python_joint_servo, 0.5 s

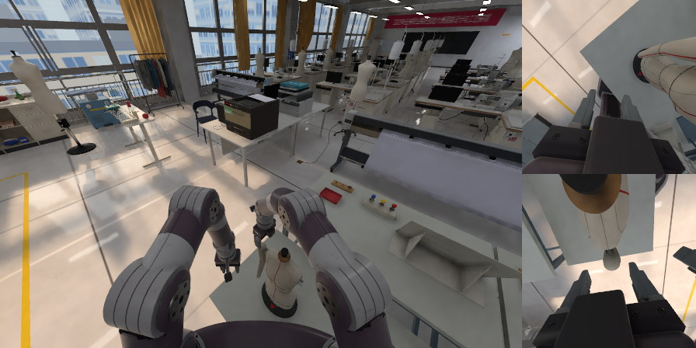R joints -24 38 30 73 0 37 156, 477 0 447, 1 1 -100, -74 67 0, 71. L joints -9 25 44 102 1 10 10, 365 141 396, 0 0 -100, 4 -100 0, 47. Torso joints 987. Base. Camera 29 4 1176, 79 2 -61, 3 -100 0
right.servo_j([-0.425, 0.661, 0.530, 1.282, 0.003, 0.654, 2.726])
right.gripper.move(0.071)
left.servo_j([-0.157, 0.429, 0.767, 1.773, 0.019, 0.173, 0.174])
left.gripper.move(0.047)
torso.move(0.987)
base.move(0.000, 0.000, 0.000)

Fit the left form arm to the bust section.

right.servo_j([-0.236, 0.499, 0.522, 1.393, 0.001, 0.725, 2.539])
left.servo_j([-0.156, 0.428, 0.768, 1.774, 0.019, 0.171, 0.173])
